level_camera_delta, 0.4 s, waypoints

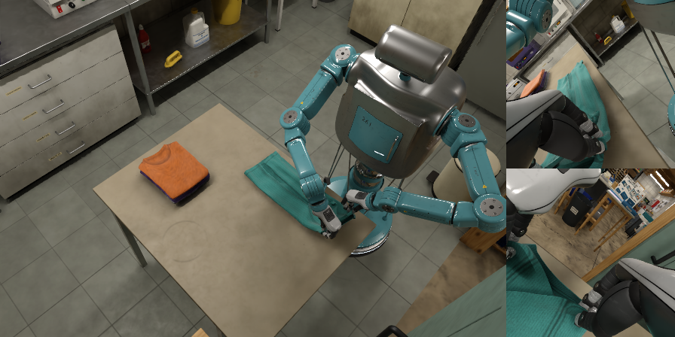R 301 1313 646, 0 100 0, 63 0 -77, 0, tips 15 31 124, 21 45 124, 4 45 125. L 403 1311 743, 0 100 0, 79 0 -62, 0, tips 15 -38 125, 22 -52 126, 4 -52 125. Base. Camera 1381, 2 82 57, 100 -2 0

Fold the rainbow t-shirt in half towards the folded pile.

R479454520500496499500t503531487i497482490m501490495 L479454522500504500500t505465483i497524489m500510495 B500500500
